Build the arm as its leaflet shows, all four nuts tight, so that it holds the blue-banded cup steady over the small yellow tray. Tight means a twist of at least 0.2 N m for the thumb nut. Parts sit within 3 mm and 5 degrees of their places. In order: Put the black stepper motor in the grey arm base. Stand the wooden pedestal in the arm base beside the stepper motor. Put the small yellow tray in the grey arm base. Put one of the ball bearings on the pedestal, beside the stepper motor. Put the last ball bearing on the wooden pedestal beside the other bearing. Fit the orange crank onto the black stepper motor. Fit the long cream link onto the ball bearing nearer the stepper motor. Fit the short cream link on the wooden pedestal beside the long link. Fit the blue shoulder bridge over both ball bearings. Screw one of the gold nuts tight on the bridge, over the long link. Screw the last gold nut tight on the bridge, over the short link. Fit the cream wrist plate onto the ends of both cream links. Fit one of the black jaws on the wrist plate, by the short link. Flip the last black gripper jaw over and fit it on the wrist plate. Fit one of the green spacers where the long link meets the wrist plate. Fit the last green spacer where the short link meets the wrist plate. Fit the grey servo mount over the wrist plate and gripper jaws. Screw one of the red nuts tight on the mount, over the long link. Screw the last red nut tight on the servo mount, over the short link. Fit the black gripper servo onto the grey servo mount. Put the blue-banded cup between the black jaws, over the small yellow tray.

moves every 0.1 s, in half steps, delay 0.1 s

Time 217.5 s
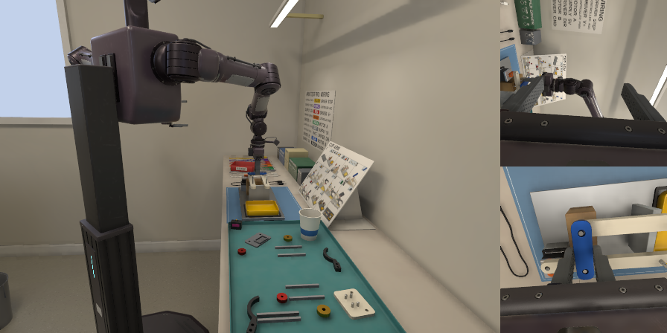C515 R512594568500600500509500400025e516489502 L421528613600500505500400500110e314467577

R501512494
R502506496
R501502494
hold
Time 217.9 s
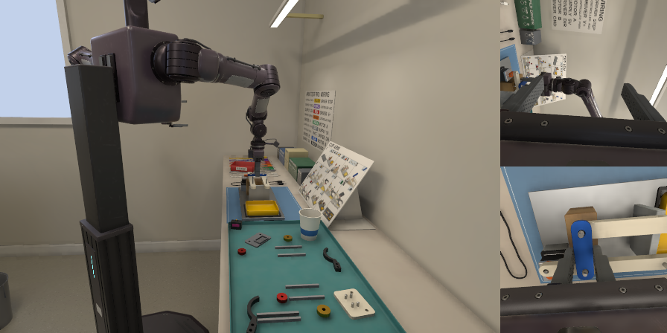C515 R512596568500600500509500400025e516490503 L421528613600500505500400501110e314467577

hold
R501500494500500500513
hold
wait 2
R500498497
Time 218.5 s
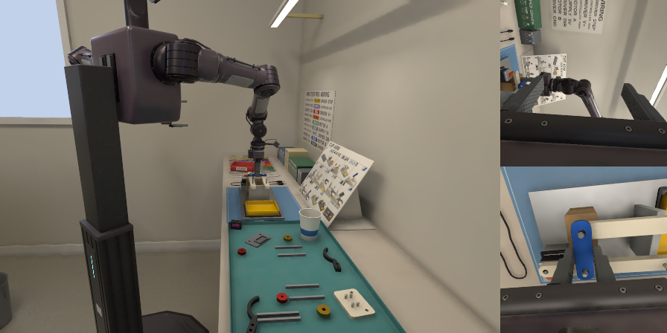C515 R512596568500600500509500400032e516490503 L421528613600500505500400500110e314467577

hold
hold
hold
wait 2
R500482497
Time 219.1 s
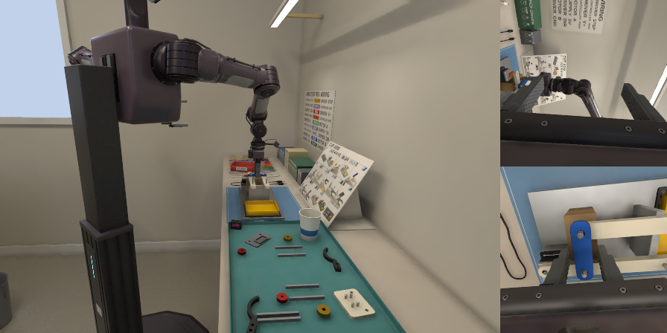C515 R512596568500600500509500400038e516490503 L421528613600500505500400500110e314467577

R499464496
R499446496
R500436490500500500504
R508434468500498500500
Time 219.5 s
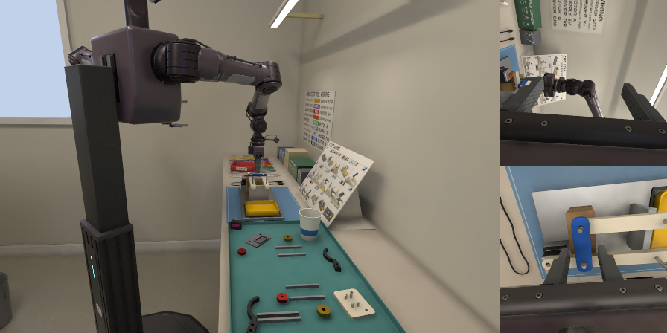C515 R512588568500600500509500400038e518484500 L421528613600500505500400500110e314467577

R513444440500496500500e533458448 Le501502502
R521468414500494500500
R524494396498492501500
R525506390498492501500
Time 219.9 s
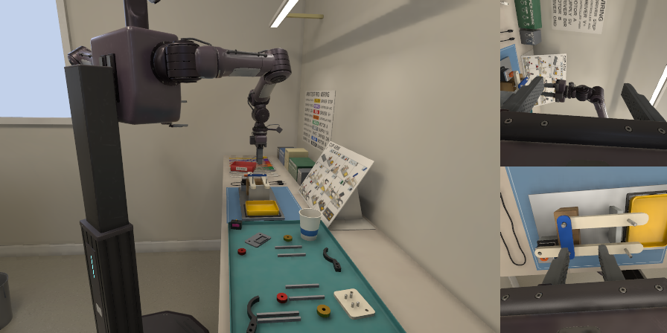C515 R515578557500600500512500401042e525478489 L421528613600500505500400501110e314467577

R523508392500492500500
R524510393500492500500
R523510394500494500500
R523512394500494500500e506494405
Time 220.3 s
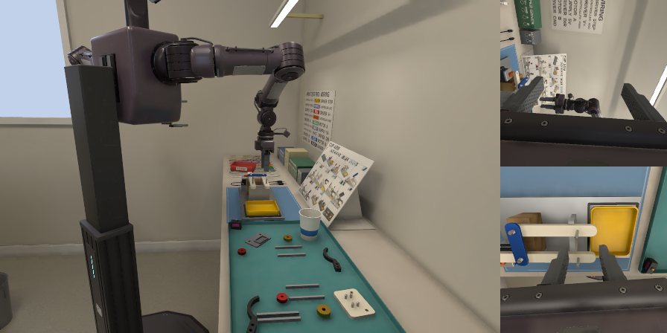C515 R521580533500600500518500402042e531477467 L421528613600500505500400500110e314467577

R523514392498492501500
R524516393498492501500
R524518393500492500500
R525518395500492500500e476520396
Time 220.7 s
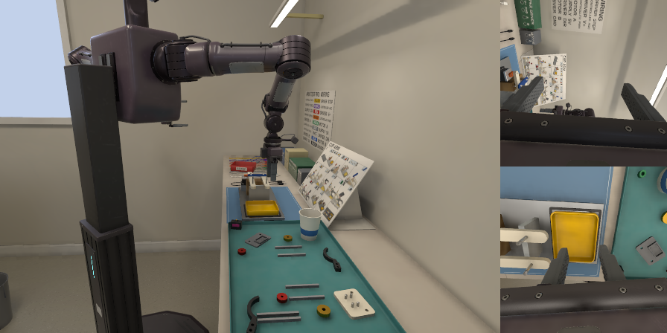C515 R526583510500600500523500403042e531477446 L421528613600500505500400500110e314467578

R523520394500494500500
R523522394500494500500
R524524396500492500500
R522526397500492500500
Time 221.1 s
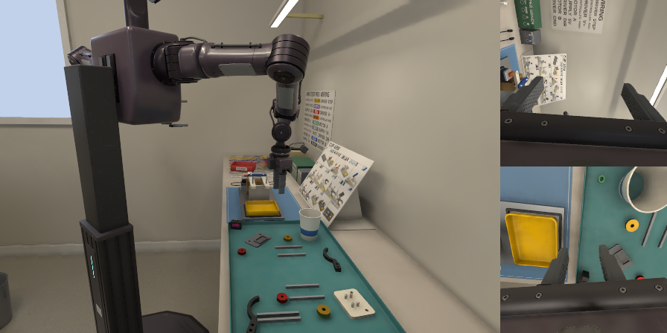C515 R531588487500600500528500404042e524481423 L421527613600500505500400500110e314467577

R522530400499494498500
R519550415499494498500
R513574436
R506586467500498500500
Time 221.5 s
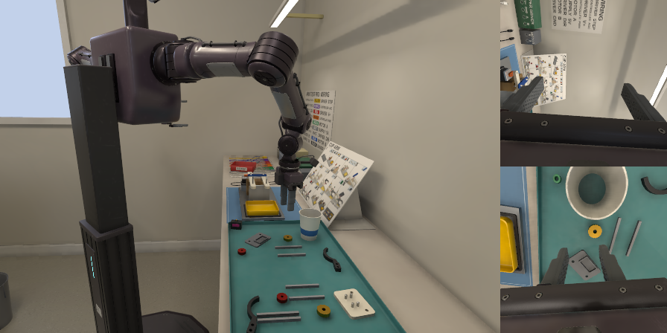C515 R536596466500600500533500406042e515483410 L421527612600500505500400500110e314467577

R502584490e530518543
R500562500e520518535
R497534500e509514518
R496512498
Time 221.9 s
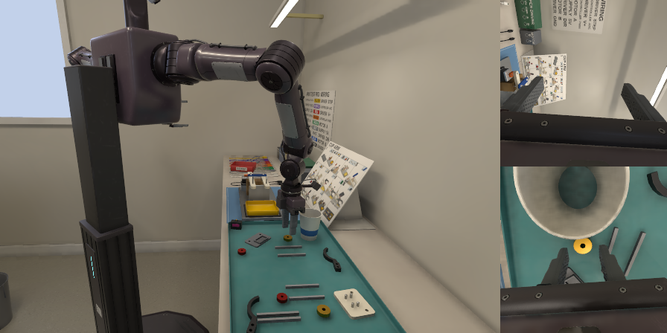C515 R538613462499600500534500406042e520486417 L422528613600500505500400501110e314467577

hold
hold
hold
hold
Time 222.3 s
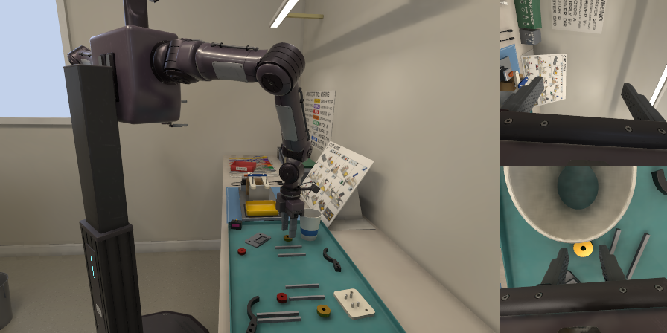C515 R537615462500600500534500406042e520487418 L421527612600500505500400500110e314467578

hold
hold
R498500501
hold
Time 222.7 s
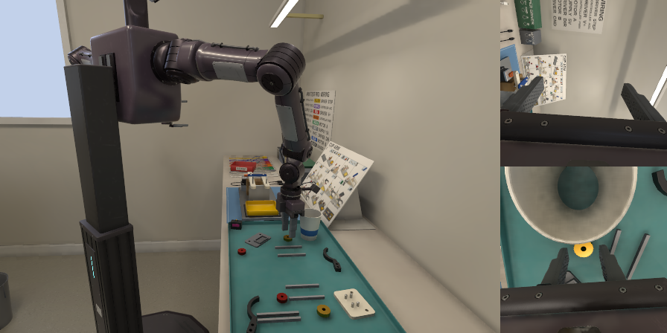C515 R537615462500600500534500406042e520487418 L421528613600500505500400500110e314467578

hold
hold
R497514497
R497526497
R497526497
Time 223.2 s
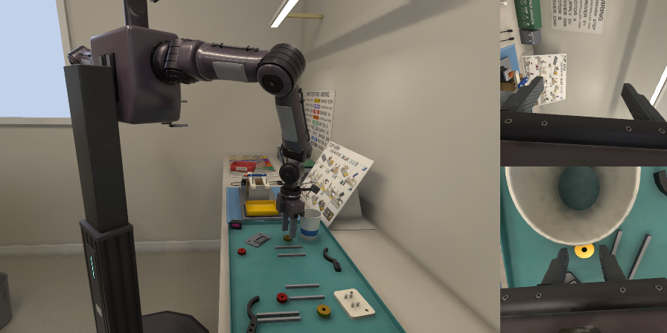C515 R537617462500600500534500406042e521489420 L421528613600500505500400500110e314467578

R499518498
R497510500
R499502498
hold
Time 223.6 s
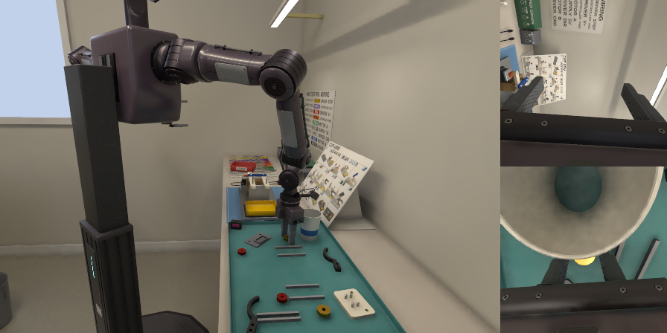C515 R537621462500600500534500406042e522490421 L421528613600500505500400500110e314467578

R497498497502500499493
hold
hold
R500500500
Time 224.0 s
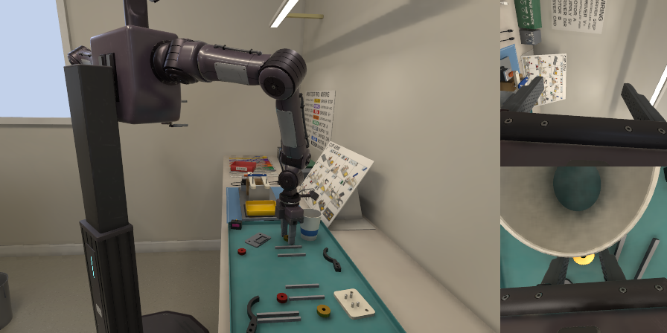C515 R537621462500600500534500406042e522490421 L421528613600500505500400500110e314467578

R500500500500500500493
hold
R499498498500500500493
hold
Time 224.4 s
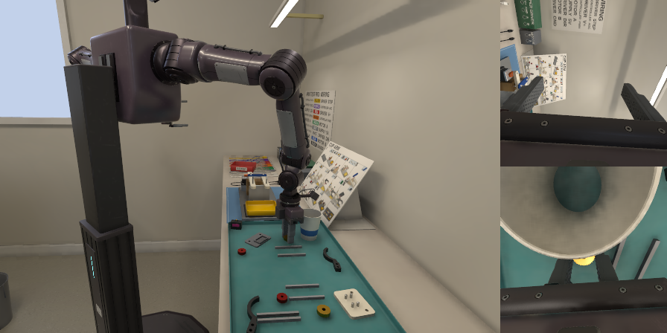C515 R537621462500600500534500406030e522490421 L421528613600500505500400500110e314467578

hold
hold
R499484498500500500493
R498466501500498500504
R492450519500486500500
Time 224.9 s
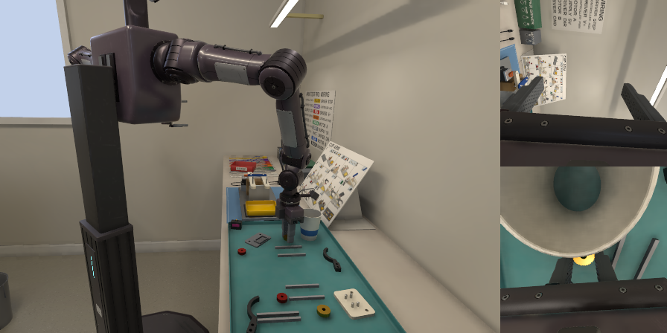C515 R537620462500600500534500406029e521489420 L421528613600500505500400500110e314467578

R487442541500472500500
R480442568499456498500
R475448587499444498500
R471452595498438501500e530498553
